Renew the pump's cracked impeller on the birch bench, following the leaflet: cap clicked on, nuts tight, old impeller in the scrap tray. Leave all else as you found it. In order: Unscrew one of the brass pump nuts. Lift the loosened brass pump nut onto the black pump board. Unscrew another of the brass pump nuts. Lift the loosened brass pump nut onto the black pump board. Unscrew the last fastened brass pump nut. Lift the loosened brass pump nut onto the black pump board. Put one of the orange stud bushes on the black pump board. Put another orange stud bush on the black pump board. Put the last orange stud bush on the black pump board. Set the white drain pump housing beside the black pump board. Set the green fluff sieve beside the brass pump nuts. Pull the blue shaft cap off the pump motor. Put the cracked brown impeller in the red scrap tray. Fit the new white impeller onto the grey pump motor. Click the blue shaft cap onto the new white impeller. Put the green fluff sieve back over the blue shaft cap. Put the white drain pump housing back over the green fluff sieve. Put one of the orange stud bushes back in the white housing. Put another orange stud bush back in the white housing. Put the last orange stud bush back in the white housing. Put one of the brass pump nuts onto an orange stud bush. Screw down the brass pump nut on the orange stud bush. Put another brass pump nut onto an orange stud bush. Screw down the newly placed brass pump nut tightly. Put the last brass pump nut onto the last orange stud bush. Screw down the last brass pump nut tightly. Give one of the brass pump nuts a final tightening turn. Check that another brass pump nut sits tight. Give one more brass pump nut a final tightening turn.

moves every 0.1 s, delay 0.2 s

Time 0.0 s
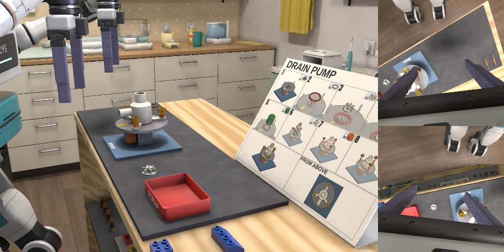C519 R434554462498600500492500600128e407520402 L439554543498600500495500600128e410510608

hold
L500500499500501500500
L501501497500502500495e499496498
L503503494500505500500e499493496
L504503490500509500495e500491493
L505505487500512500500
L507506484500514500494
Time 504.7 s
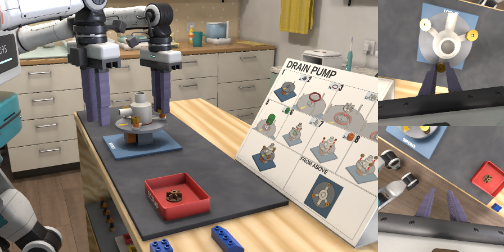C519 R450568455501600501576500435034e399511399 L481581512498600498432500574022e420520557

L500501500500502500515
L500501500500502500510
hold
hold
hold
hold
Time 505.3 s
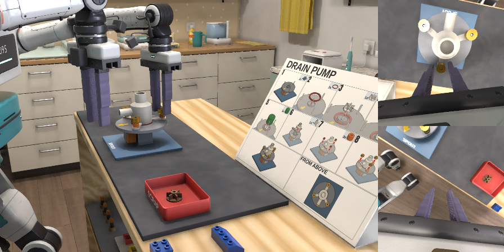C519 R450568455501600501576500435034e399511399 L480581512498600498434500575034e420520557

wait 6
L500498500
L500495499
L500491499500501500500
L500486500500502500500
L499481501500503500500
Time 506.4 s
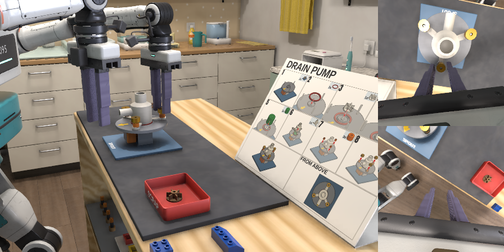C519 R450568455501600501576500435034e399511399 L481580512498600498434500575032e420520557

L497479503500503500508
L494482511500504500500
L492485520500505500516e501481533
L490489526500505500500
L489493527500505501525
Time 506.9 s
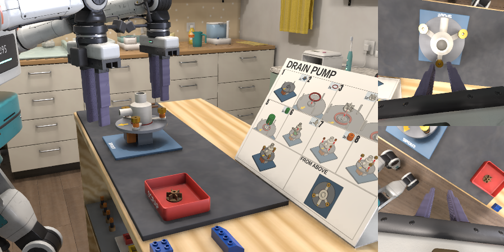C519 R450568455501600501576501435034e399511399 L479570514498600499439500579032e418515558

L488494526500506501500
L487493525500506501510
L485493524500506500500
L484494524500506500511
R501500502 L483494522500506501500
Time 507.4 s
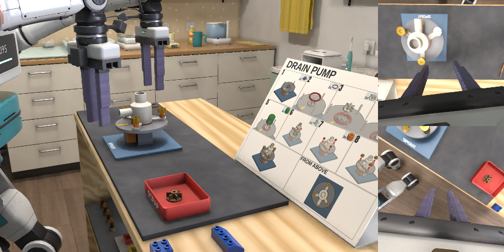C519 R450568455501600501576501435034e399511399 L473566528498600499448500585067e417507580

R502500504 L481494521500506501511
R503500507500499500500 L479495520500506501500
R503501511 L479495520500506501511
R505502515 L479495520501507501500
R508502518500499499500 L479495520501507501511
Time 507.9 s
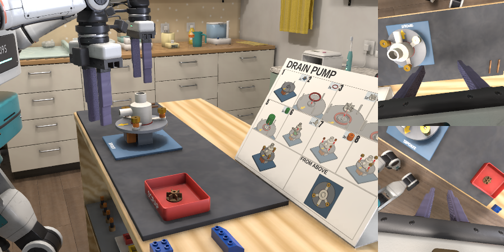C519 R451568457500600501577501436034e401510400 L462562541499600499458501591089e412504598

R508501521 L479495520500506501500
R508501523500498500500e513493518 L479495520500506501510
R509501524 L480495519500506501500
R510501524500499500500 L482495517500505500505
R510501524500499500500 L486496514500504500500
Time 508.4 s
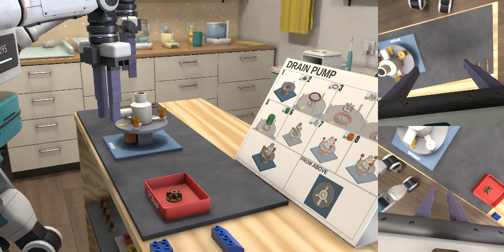C519 R454569467501600501578500438034e407508408 L450560552498600500470500595121e405504612

R509501524 L489497510500504501500
R508501523500498499500 L493498507
R508501523501498499503 L496499504
R509501524501499500500 L498499502500501500500
R509502523500499500500 L500500501
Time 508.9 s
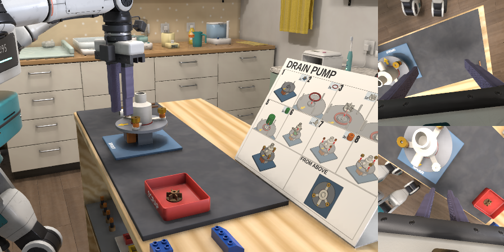C519 R459569480500600501580500439034e414507420 L443558559498600499477500597126e399504620

R509505522500498499496 Le499497498
R507508520
R504514514
R502518507500500500506
R501517502
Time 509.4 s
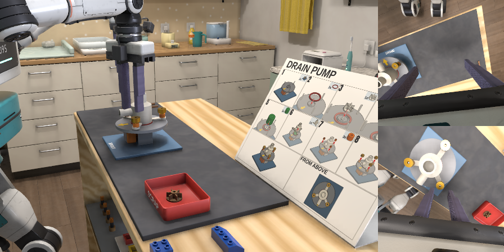C519 R464572493501600501581500442037e419508431 L442558560498600499478500598126e398504620

R500513501e501502499
R500508500
R500505500
hold
hold
